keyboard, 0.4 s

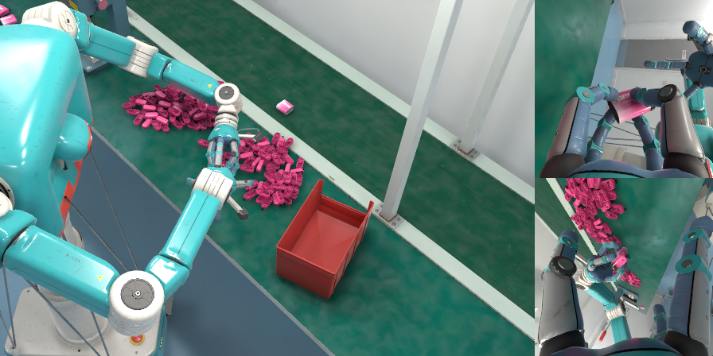R -73 1189 963, 2 73 68, -100 1 3, 126, tips 0 -73 123, 90 0 114, 0 72 123, -95 0 109. L -74 1261 1051, -5 27 -96, 68 -70 -23, 23, tips 0 19 120, 18 0 121, 0 -17 120, -16 0 122. Camera 1376, 3 77 63, 100 -3 0

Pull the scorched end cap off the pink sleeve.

R> f27 w29 k1 x28 thumb 0 13 -1 index 1 0 -1 middle 0 -16 0 L> x15
